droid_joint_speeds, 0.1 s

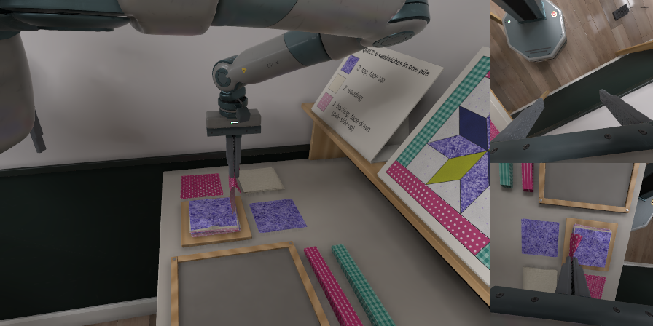R joints 82 54 -114 117 -110 65 -129, 487 -303 144, 0 -1 -100, -30 95 -1, 2. L joints 26 43 -34 128 56 -115 55, 443 276 194, 0 0 -100, 0 100 0, 128. Torso joints 853. Base. Camera -222 -438 598, 85 13 -51, 15 -99 1

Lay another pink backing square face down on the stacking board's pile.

[-0.01, 0.04, 0.00, 0.02, -0.02, 0.00, -0.02, 0.98, 0.00, 0.00, 0.00, 0.00, 0.00, 0.00, 0.00, 0.00, 0.000, 0.000, 0.000, 0.00]
